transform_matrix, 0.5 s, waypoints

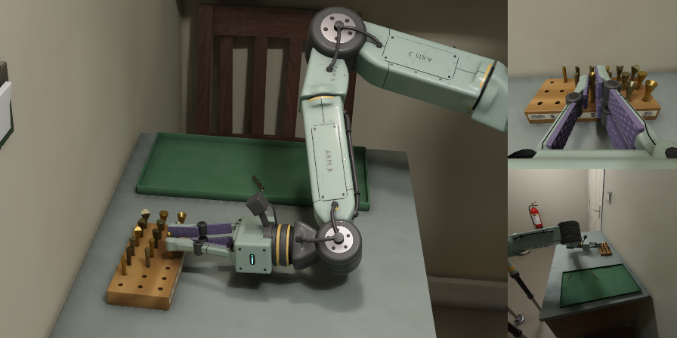R 796 201 60, 99 -7 -8, -7 -100 -2, 7. Base. Camera 635 1270 790, 4 -87 -49, -100 -7 4
matrix: 0.080 -0.071 0.994 0.796 -0.028 -0.997 -0.069 0.201 0.996 -0.023 -0.082 0.060; gripper: 0.007
base: 0.000 0.000 0.000

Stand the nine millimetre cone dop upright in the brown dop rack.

matrix: 0.081 -0.071 0.994 0.797 -0.029 -0.997 -0.069 0.200 0.996 -0.023 -0.083 0.054; gripper: 0.000
base: 0.001 -0.001 -0.001
